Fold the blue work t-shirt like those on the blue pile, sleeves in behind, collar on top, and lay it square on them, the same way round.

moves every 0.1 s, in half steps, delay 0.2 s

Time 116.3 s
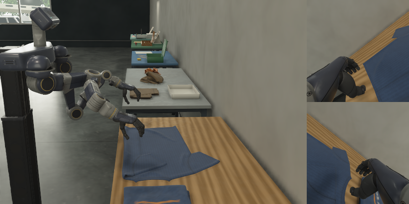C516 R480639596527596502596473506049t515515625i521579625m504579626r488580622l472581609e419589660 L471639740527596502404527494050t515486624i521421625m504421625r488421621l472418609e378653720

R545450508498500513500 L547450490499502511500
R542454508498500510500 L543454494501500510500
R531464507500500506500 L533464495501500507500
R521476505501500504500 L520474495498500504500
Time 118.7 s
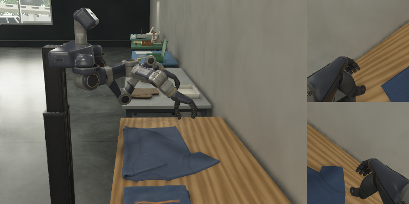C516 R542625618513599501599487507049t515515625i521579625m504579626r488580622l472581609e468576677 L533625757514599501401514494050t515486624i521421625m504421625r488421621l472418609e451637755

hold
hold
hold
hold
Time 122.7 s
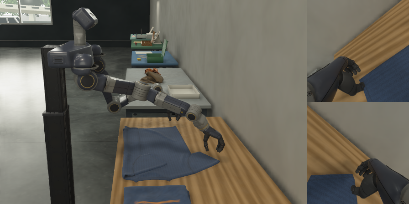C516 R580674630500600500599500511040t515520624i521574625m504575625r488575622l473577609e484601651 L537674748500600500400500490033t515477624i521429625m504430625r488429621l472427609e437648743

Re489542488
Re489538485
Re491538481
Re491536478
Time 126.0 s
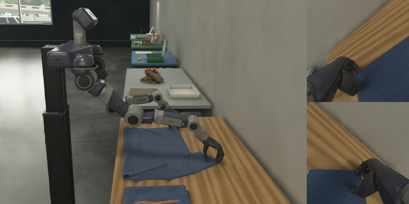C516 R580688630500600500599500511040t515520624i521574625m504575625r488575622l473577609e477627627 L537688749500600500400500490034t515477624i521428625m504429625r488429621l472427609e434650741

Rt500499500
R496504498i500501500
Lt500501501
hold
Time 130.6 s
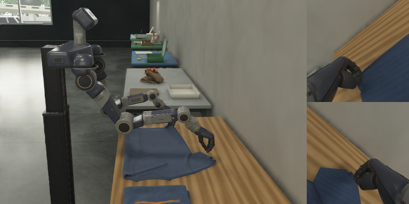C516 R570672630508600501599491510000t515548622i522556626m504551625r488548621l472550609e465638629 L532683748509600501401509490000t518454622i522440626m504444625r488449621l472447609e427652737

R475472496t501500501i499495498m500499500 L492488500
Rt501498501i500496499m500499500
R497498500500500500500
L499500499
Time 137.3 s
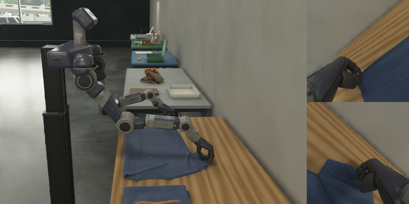C516 R569690631499600500600501510000t516546619i521561623m504561623r488562622l472564610e466638628 L530680748512599502401512490000t518453622i522440626m504444625r488449621l472447609e424653736

Rr500498500l500498500
R492504500t502515493i499487496m500495499r500498500l501498500
R492506500t502516492r500498500l501498500
R492506500i499486495m501495498r500498500l500498500
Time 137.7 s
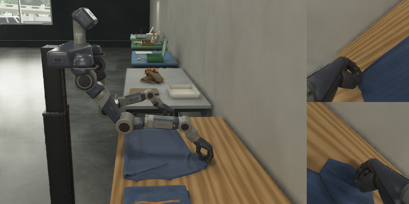C516 R568689631499600500600501510000t516547620i521561624m504560624r488559622l472561610e465638628 L530680748512599502401512490000t518453622i522440626m504444625r488449621l472447609e424653736

R492506500r500498500
Rm500495498
R493506498
hold
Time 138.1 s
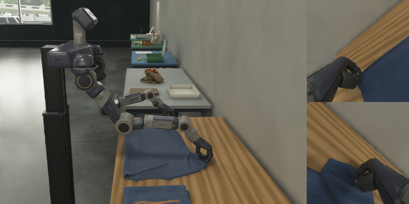C516 R568689631499600500600501510000t516546620i520561625m504559624r488557622l472559610e465639628 L530680748512599502401512490000t518453622i522440626m504444625r488449621l472447609e424653736

Rl500499500
Rt502517492m501495498
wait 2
R493500498i500485495m500494498r500499500
R492494500499500499500
R492484500499500496500
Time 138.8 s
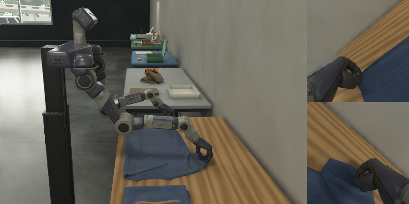C516 R568689631499600500600501510000t516547620i521561625m504559624r488556622l472558610e465639628 L530680748512599502401512490000t518453622i522440626m504444625r488449621l472447609e424653736

R490472498500498494500t502518491i499484494r500499500l501499500
R490464498502498493500
R487466498502500493500m501494497
R486466496500500492500m501494498
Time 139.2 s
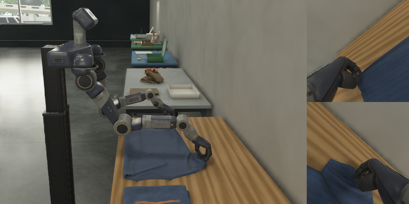C516 R567686631502600500599499510000t517547621i522560625m504558624r488555622l472558610e462641628 L530680748512599502401512490000t518453622i522440626m504444625r488449621l472447609e424653736

R485464498500500492500
R483466499502500493500
R482468498502500493500l500499500
R482470498502500493500r500499500
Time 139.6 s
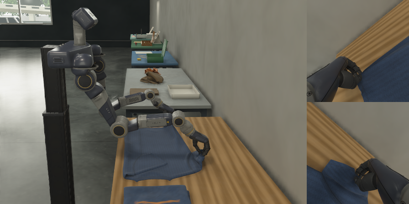C516 R564679630508600500599492510000t517547621i522561625m505557624r488555622l473557610e458643628 L530680748512599502401512490000t518453622i522440626m504444625r488449621l472447609e424653736

R483472499500500494500
R487478498
R490486498500500497500t501518491
hold
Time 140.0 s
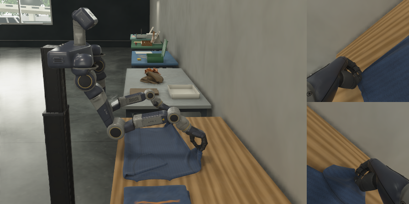C516 R561672630513599501599487510000t517547621i522561625m505557625r488554622l473556610e454646628 L530680748512599502401512490000t518453622i522440626m504444625r488449621l472447609e424653736

hold
Rm500494497
hold
hold
hold
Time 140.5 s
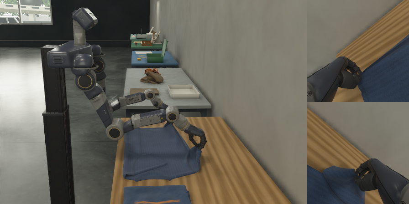C516 R560671630514599501598486510000t517547621i522561625m504557624r488554622l473556610e453646628 L530680748512599502401512490000t518453622i522440626m504444625r488449621l472447609e424653736

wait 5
R492494500 L497498500500500497500
R485488498500500497500 L494496500
R475482496500500494500 L489492499500500494500
R466478495502500493500 L486490499500500492500
R462474497502500490500 L483492499501500489500
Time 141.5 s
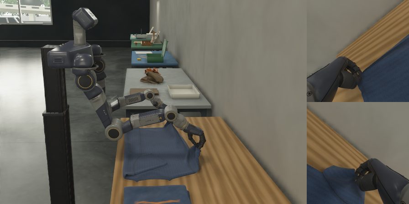C516 R558669630515599501598484510000t517547621i522561625m504557624r488554622l473556610e452647628 L530680748513599502401514490000t518453622i522440626m504444625r488449621l472447609e423653735

R459472496502500490500 L483492499502500487500
R456474496500500492500 L483492499502500487500
R455476495500500492500 L483492499501500489500
R453480496501500489500 L480494499501500489500t501480490
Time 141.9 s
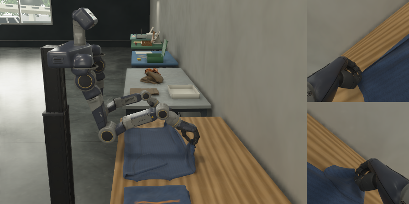C516 R550663629522597502597478510000t517547621i522561625m504557624r488554622l473556610e444650627 L527678748522598503403522491000t518453621i522440626m504444625r488449621l472447609e418654732

R451484496502500487500 L479494497501500489500
R448488493502500487500 L477496499501500489500
R447492491501500489500 L479496500502500487500m500508496
R448498493502500490500 L480498499502500487500
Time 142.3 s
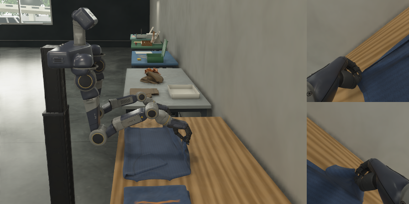C516 R540659628531595503595469509000t517547621i522561625m504557624r488554622l473556610e433653625 L523677748530595503405530491000t518453622i522440626m504444625r488449621l472447609e411655727

R449504494502500490500 L479498497501500489500r500501500
R449508494501500489500 L479500497501500489500i498520492
R449512494501500489500i498483494 L477504499501500489500m501507497
R451518496502500490500 L479504497501500489500
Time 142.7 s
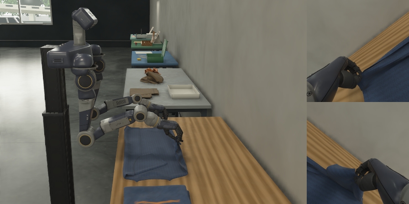C516 R530659626538592504592461509000t517547621i522561625m504557624r488554622l473556610e418655622 L519676748538592504408539491000t518453622i522440626m504445625r488449621l472447609e404654722

R452520495501500489500t501518491 L480504499501500489500l500501500
R455522495501498489500 L480506499501500489500
R455526495502498490500 L480508499501500489500
R456530496502500490500 L482510498502500490500
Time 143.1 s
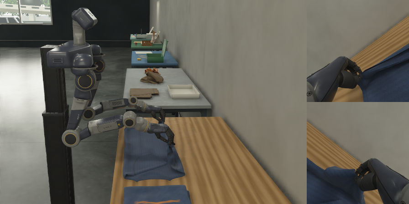C516 R519663625546589504588454509000t517547621i522561626m504557624r488554622l473556610e401653618 L515677747546589504412546491000t519453622i524440626m504446625r488450621l472447609e398653716

R459534496501500489500 L482510498502500490500
R462536497501500489500 L482510498501500489500
R462536494502500490500 L483512499501498489500
R465536497502500490500 L485514498502500490500
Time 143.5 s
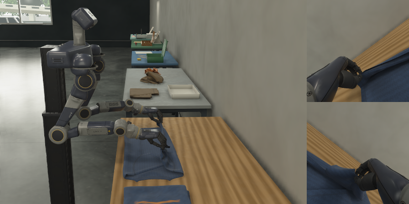C516 R511670624553585505584447509000t517548621i522561626m504557624r488554622l473556610e386647615 L512679747553585505416553492000t519453622i524440626m504446625r488450621l472448609e393651713

R468538497500500492500 L486514499500500492500
R472536496500500494500 L487514501500500492500
R476532494500500494500 L490514501
R482526498500500494500 L492510500502500496500
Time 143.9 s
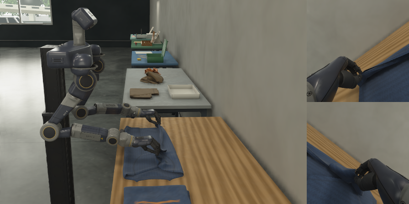C516 R504678624559581506580441508000t517548621i522561626m504557624r488554622l473556610e378641608 L509682746559581506420559492000t519453622i524440626m504446625r488450621l472448609e389650712

R487518498 L493506501
hold
R497502500
R499500501
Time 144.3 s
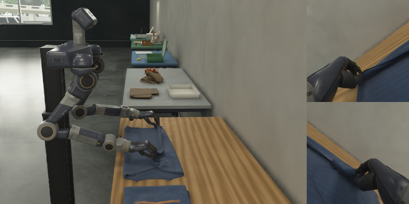C516 R501683623561579506579439508000t517548621i522561626m504557624r488554622l473556610e376639604 L508684747561579506421561492000t519453621i524440626m504446625r488450621l472448609e387649713

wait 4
R501500501
hold
hold
hold
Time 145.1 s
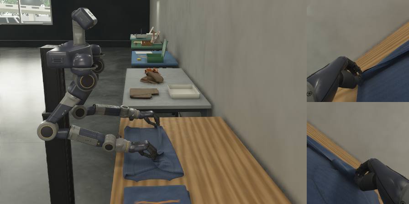C516 R501683623561579506579439508000t517548621i522561626m504557624r488554622l473556610e376639604 L508684746561579506421561492000t519453621i524440626m504446625r488450621l472448609e387649712

hold
R494498500 L497500500
R492498500500500497500 L494502500499500499500
R489500499 L492502500
R486500499 L489500499
R483500499 L489500499500500497500
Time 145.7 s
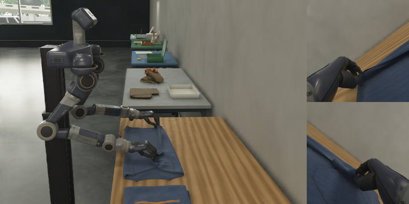C516 R500683623561579506578438508000t517548621i522561626m504557624r488554622l473556610e375638603 L508684746561579506422562492000t519453621i524440626m504446625r488450621l472448609e386649712

R480500499500500497500 L487502501
R480500499 L486502499t500480490
R480500499 L486500499501500499500
R482500498501500499500 L487500498500500497500m500507497
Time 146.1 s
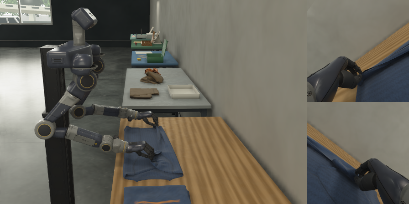C516 R497683623562578506577437508000t517548621i522561626m504557624r488554622l473556610e373636602 L505685746562578506422563492000t519453621i524440626m504446625r488450621l472448609e385648711

R482500498 L489502499
R483502499500500497500 L489502499
R484500501 L489502499501500499500
R486502499 L492500500t500480489
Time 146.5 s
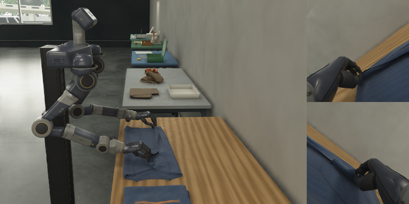C516 R493683622563577507577437508000t517548621i522561626m504557624r488554622l473556610e370633600 L503685746563577506423564492000t519453622i524440627m504446625r488450621l472448609e383647709

R492500500 L494502500
hold
hold
hold
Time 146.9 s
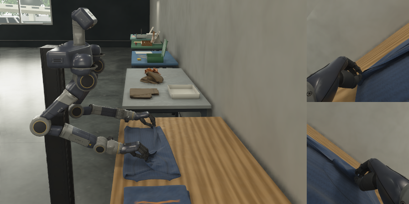C516 R490683622564577507576436508000t517548621i522561626m504557624r488554622l473556610e369631600 L501685746564577507424564493000t519453622i524440627m504447625r488450621l472448609e382646708

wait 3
R497498500t501517492 L497498500t500481490
R494496500t500507497i498489496m500498499r500503500l499502500 L496498501t499491496i497514495m501502499r500497500l500497500
R494496500t498492502i499496499m500503501r500506500l500506500 L494498500t497506501i497504498m500496500r500492500l500495500
R494496500t498485503i499500500m500505501r500507500l500507500 L494496500t497512503i498502499m500495501r500492500l500492500
R494496500t498480503i500505500m500509501r500508500l500509500 L496496501t497518503i499496499m500490501r500490500l500490500
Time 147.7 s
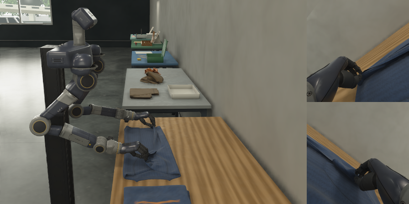C516 R490683622564577507576436508000t517547621i522561626m504557624r488555622l473556610e368631600 L501685746564577507424564493000t518453622i523440627m504446625r488449621l472447609e382646708

R494496500t499488502i500504500m500504500r500504500l500504500 L496498501t498512502i500497500m500494501r500495500l500494500
R496496501t500491501i500507500m500507500r500507500l500507500 L497498500t499510500i500493500m500493500r500493500l500492500
R496498501t500497500i500503500m500503500r500504500l500503500 L496496501t500502500i500497500m500498500r500497500l500496500
R494498500t500494500i500507500m500507500r500508500l500508500 L494496500t500505500i500493500m500494500r500493500l500493500
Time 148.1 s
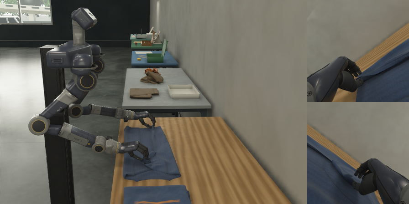C516 R489682622564577507576436508019t515529624i521564626m504564625r488563622l472566610e367630600 L500685746564577507424564493016t515469625i521438625m504438626r488438621l472437609e381646708

R494498500
Li500497500
R497498500
hold
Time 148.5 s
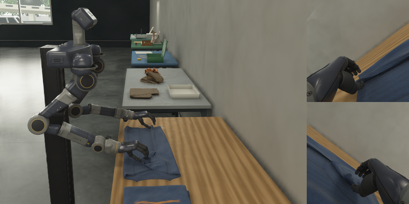C516 R488682622564577507576436508032t515524625i521570625m504571625r488571622l472573610e367629599 L499684746564577507424564493027t515474625i521432625m504432626r488431621l472430609e381645707

hold
R500500500
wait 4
R490496501500500503500t500498500i500502500m500502500r500501500l500501500 L490496501499500501500t500502500i500498500m500499500r500499500l500498500
R482492500500500506500t500497500i500503500m500503500r500503500l500503500 L482492500498500504500t500503500i500497500m500497500r500497500l500497500
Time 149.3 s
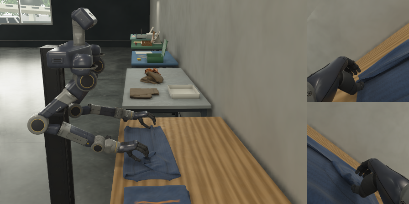C516 R488682622564577507576436508034t515522625i521571625m504572625r488573622l472574610e366629599 L499684746564577507424564493030t515475625i521431625m504431626r488430621l472429609e381645707

R473484497498500507500t501495500i500504500m500504500r500504500l500504500 L473484497498500507500t500504500i500496500m500496500r500496500l500495500
R471476494498500510500t501497500 L470474497498500510500l500497500
R479462495499500514500t500496500i500503500m500503500r500503500l500503500 L475462496499500514500t501504500i500496500m500496500r500496500l500496500
R488456495499500514500t500498500 L482456498499500514500e482490500
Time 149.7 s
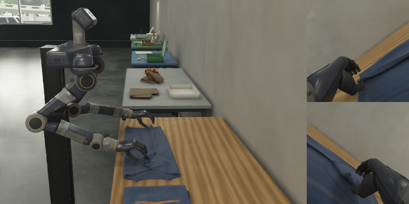C516 R484680621561579506578439508040t515520625i521574625m504575625r488575622l472577610e363626600 L496682745561579506422562492035t514478625i521428625m504428626r488427621l472425609e378644707

R495470497498500510500 L489470499498500510500e487494509
R499490499 Lt500501500e486498518
Le487498522
R501488499500500503500t500499500i500501500m500501500r500501500l500501499 L500488500500500503500t500502500i500498500m500498500r500498500l501498500
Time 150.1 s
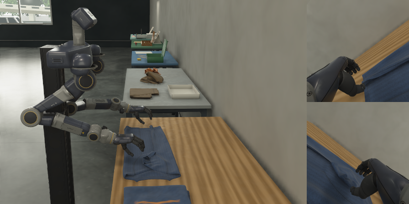C516 R481673620554584505584446509046t515516625i521577625m504578625r488578622l472580610e359621603 L491675745554584505416554492042t515482625i521424625m504424626r488424621l472422609e373641708

R503462495501500510500 L497462497501500510500
R508442490501500516500t500498500i500502500m500502500r500502500l500502500 L497444494499500514500t500504500i500497500m500497500r500497500l500497500e524510479
R512438486498500518500m500501500 L497440494498500518500t500503500e530516492
R521442484496500517500t500498500i500502500m500501500r500502500 L503442495498500518500t500503500i500498500m500498500r500498500l500498500
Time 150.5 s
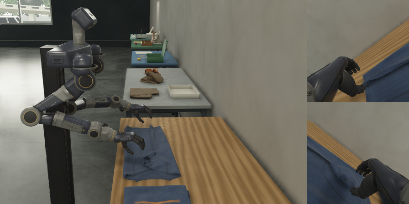C516 R481669620550586505586449509047t515516625i521578625m504578625r488579622l472580609e358621604 L491671744551586505414551492045t515483625i521423625m504423626r488422621l473420609e373641708

R529446482498502515500m500501500r500501500l500501500 L509446498499500517500
R537452478498502515500t500498500i500502500m500502500r500501500e573574494 L513450496498502515500t500502500i500498500m500498500r500498500l500498500
R541456474498502515500i500501500r500501500e598584495 L517452495498502515500t500501500l500499500
R544458471498502515500t500498500i500501500r500502500l500502500 L520454493498502515500t500501500r500498500l500499500
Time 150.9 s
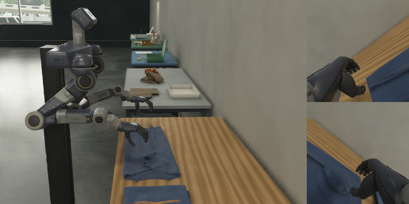C516 R485657616539592504591461509051t515514625i521580625m504580625r488581622l472582609e365630607 L491659743539592504409540491051t515486625i521420625m504420626r488420621l472418609e381646708

R545458473498502515500i500501500m500501500 L520456493498502515500t500501500l500499500
R541460477499502514500t500498500i500502500m500502500r500502500e663572558 L517458495499502514500t500502500i500498500m500498500l500498500
R532468482499500511500r500501500e656546578 L513464496499502511500r500499500
R525476486499500511500m500501500e650522599 L510470496500502508500
